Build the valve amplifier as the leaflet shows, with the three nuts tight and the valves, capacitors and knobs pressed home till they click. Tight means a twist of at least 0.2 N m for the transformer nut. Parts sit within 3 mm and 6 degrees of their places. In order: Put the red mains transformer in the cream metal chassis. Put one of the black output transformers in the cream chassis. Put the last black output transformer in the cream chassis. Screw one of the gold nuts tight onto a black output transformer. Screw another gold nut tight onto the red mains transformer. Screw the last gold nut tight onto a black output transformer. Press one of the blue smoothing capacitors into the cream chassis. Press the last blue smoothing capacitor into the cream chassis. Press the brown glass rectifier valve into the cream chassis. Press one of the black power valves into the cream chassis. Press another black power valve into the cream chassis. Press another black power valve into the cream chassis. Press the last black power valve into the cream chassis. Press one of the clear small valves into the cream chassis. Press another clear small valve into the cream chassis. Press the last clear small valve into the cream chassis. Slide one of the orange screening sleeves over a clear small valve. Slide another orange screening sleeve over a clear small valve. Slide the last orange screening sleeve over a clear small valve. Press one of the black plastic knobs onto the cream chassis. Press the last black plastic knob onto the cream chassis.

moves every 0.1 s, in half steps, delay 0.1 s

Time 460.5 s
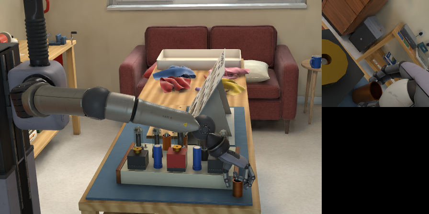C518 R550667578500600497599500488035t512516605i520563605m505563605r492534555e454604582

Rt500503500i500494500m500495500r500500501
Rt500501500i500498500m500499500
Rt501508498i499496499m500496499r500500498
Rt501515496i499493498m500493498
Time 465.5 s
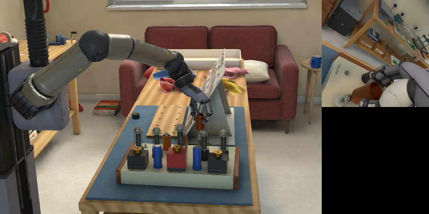C518 R528637635496600498580502441022t512522604i520556605m505556605r492536547e450569608

R497532503
R497554503499500498500
R499570503
R498572501e522528503
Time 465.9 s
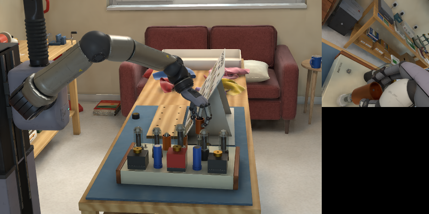C518 R527642635497600497580501440022t512522604i520556605m505556605r492536547e451570608

R498556501
R498532501
R498512501
hold
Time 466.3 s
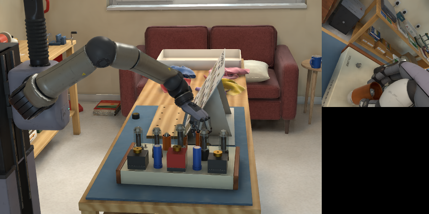C518 R527653635497600497580501440022t512522604i520556605m505556605r492536547e454574609

hold
hold
R498502501
R498506501
R498510501
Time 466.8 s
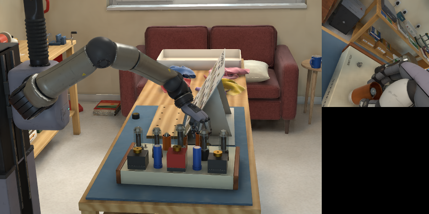C518 R527653635497600497580501440022t512522604i520556605m505556605r492536547e455574609

R499510503
R499508503
hold
hold
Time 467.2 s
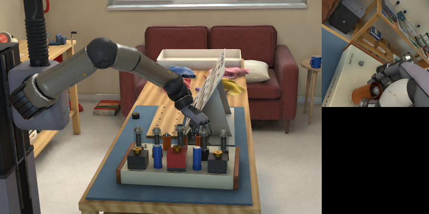C518 R527655635497600497580501440022t512522604i520556605m505556605r492536547e455575609

hold
R498502501
R498504501
R498506501
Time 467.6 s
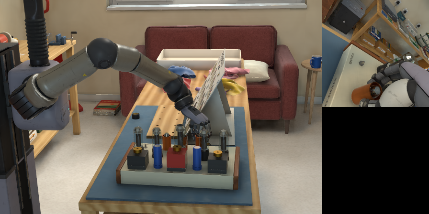C518 R527656635497600497580501440022t512522604i520556605m505556605r492536547e455575609

R499506503
hold
hold
R498502501
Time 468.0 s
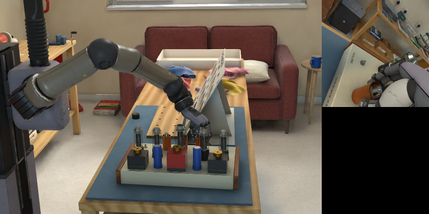C518 R527656635497600497580501441022t512522604i520556605m505556605r492536547e455575610

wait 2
Rt500506499i500496499m500497499
Rt500499500i500499500m500500501
Rt500499500i500502500m500502500
Rt500498500i499503500m500503500
Rt500497500i500504500m500504500
Rt500493500i500506500m500507500r500499502
Rt500495500r500499504
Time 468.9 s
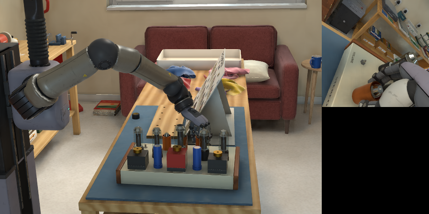C518 R527657635497600497580501440028t512519605i520559605m505559606r492536547e456576610

R499498503r500500505
Rr500499505
Rr500499504
Rr500499503
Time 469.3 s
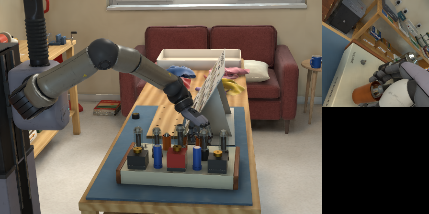C518 R527657635497600497580501440038t512514605i520564605m505565606r492535552e456576610

Rr500500502
R499482503
R499456503r500500501
R502432512500494500500
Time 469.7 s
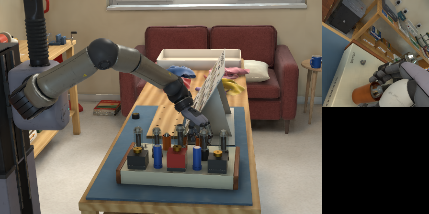C518 R527656635497600497580501440038t512514605i520564605m505565606r492534555e455575610

R503420528500484500500e484476495
R509432552500472500500e491486503
R514456573500462500500e503498514
R519484587499456498500e512512523
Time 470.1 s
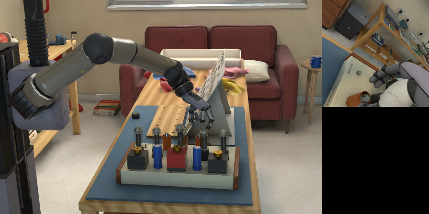C518 R529644641497600497586501449038t512514605i520564605m505565606r492534556e453571609

R520502590499452498500
R521520586501452497500
R517540576502452499500
R513560563502454499500
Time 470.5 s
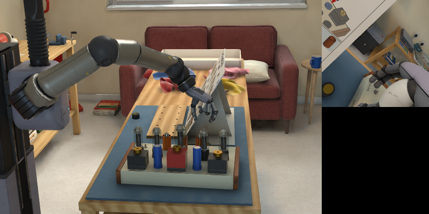C518 R533644656499600497597500475038t512514605i520564605m505565606r492534556e455574614

R509574546502454499500
R505580528501460497500e523548494
R504576511501472497500
R501560504500484500500
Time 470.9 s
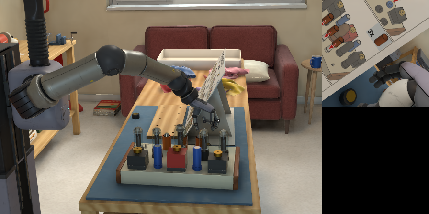C518 R535657663500600497600500501038t512514605i520564605m505565606r492534556e460582616

R501534502500494500500
hold
hold
hold
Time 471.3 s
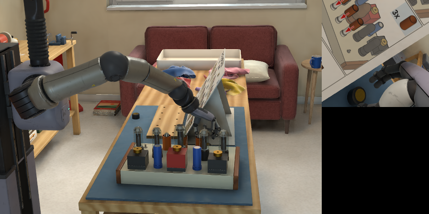C518 R535663664500600497600500506038t512514605i520564605m505565606r492534556e462586615

R500508500t501496500i500504500m500504500
R503520501
R504538501
R503546501
R501540502
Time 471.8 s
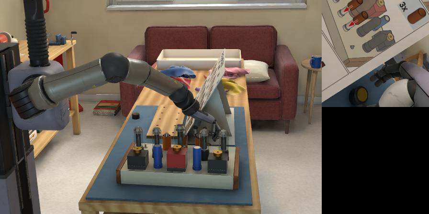C518 R536666664500600497600500506045t513511605i520568605m505569606r492534556e462588616

R498526501
R498512501
hold
hold
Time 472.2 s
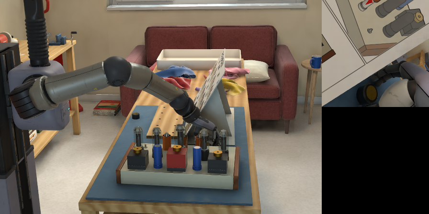C518 R536672664500600497600500505046t513510605i520568605m505569606r492534556e463591617

hold
Rt500505500i500496500m500495500
Rt500512500i500488500m500488500
Rt500503500i500499500m500498500
Rt500510498i500496499m500496498r500500499
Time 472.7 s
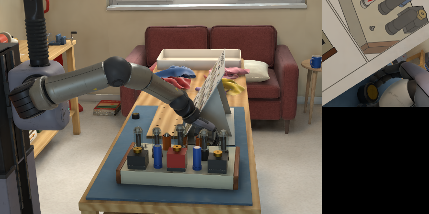C518 R536673664500600497600500505036t513515605i520563606m505564606r492534556e464591618

Rt500504500i500495500m500495500r500499500
Ri500495500m500495500r500500501
Rt500499500i499500500m500501500
Rt501509498i499498499m500498499r500501499
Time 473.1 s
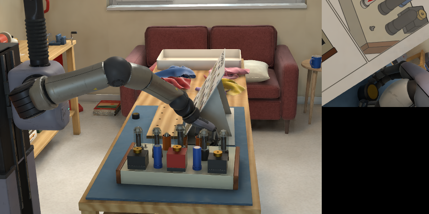C518 R536672664500600497600500505027t513519605i520559606m505559606r492533556e464591618

Rt502518495i499494498m500494497r500500497
Rt502520494i499491498m500492497
R499496503m500492497r500500498
R499488503t501518494i499488497m500490497r500500498
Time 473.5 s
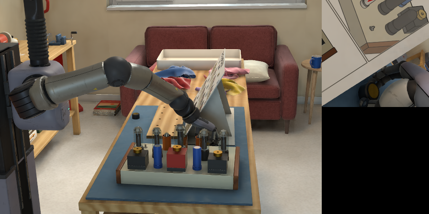C518 R536673664500600497600500505024t513523604i519560605m505559605r492534554e464591618

R496476501r500500498
R496460501r500500498
R496448501e491478486
R498458501r500500498
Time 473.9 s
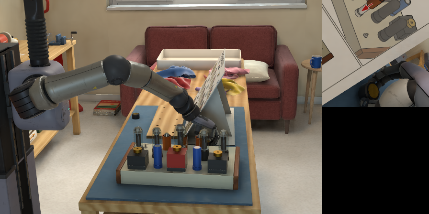C518 R536670664500600497600500505024t513523604i520559605m505559605r492534551e463589617

R498476501
hold
Rt501519494r500501498
hold
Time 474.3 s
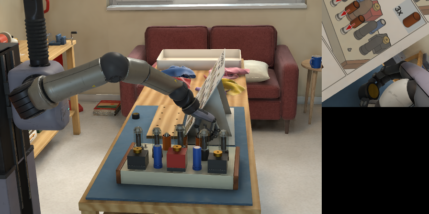C518 R535664664500600497600500505024t513522604i520559605m505559605r492534549e462587616

R498492501
R498466494
R501434485502500499500t502519494i499490498r500501499
R511414456
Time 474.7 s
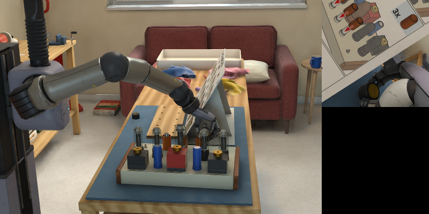C518 R536663664500600497600500505024t512522604i520559605m505559605r492535548e462586615

R523414429503498497500
R533438402e483494430
R539466390504500499500e488514428
R538488386e490524434
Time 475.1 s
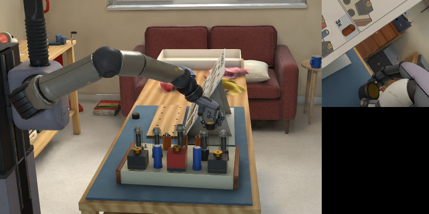C518 R539649653501600499600499506024t513523604i520559605m505559605r492536547e458581607

R531502397502500499500e493528443
R520522428
R510536461
R502534489
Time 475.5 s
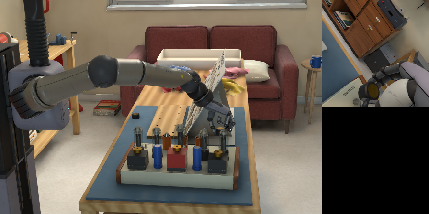C518 R545649635502600500600498506024t513523604i520559605m505559605r492536547e457586596

hold
hold
hold
hold
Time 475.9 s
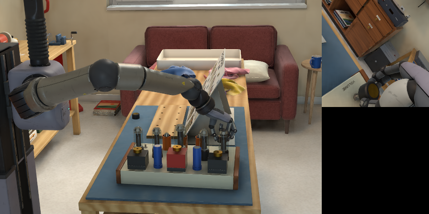C518 R545654634502600500600498506024t513523604i520559605m505559605r492536547e457588596

R500508500503500501500
R502520499
R502528499503500501500
R500526500
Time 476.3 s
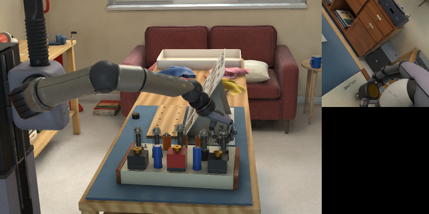C518 R546656633501600501600499506024t513523604i520559605m505559605r492536547e458589596

R498516501
hold
hold
hold
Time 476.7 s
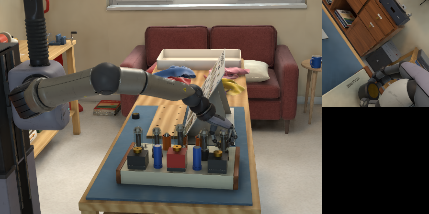C518 R546659633501600502600499506024t513523604i520559605m505559605r492536547e458590596

R499500504
hold
R499504504t503519494
R499506504
R499508503
R499508503t502516496i499491498m500493498
